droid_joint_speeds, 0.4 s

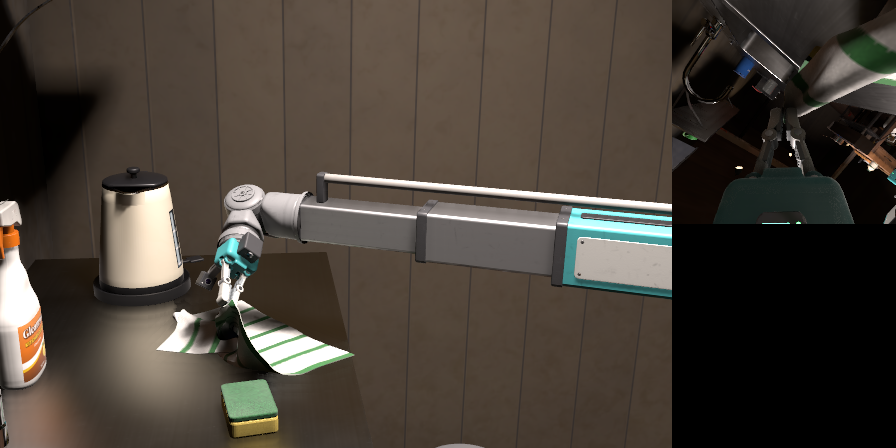R joints 70 178 172 64 -104 38, 478 -678 1035, 74 52 -43, -65 40 -64, 2. Torso joints 618. Camera 1208 135 1486, -73 -61 -30, -64 77 0

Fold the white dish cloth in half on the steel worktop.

[-0.11, 0.040, 0.041, 0.00, -0.01, -0.06, 0.93, 0.000]
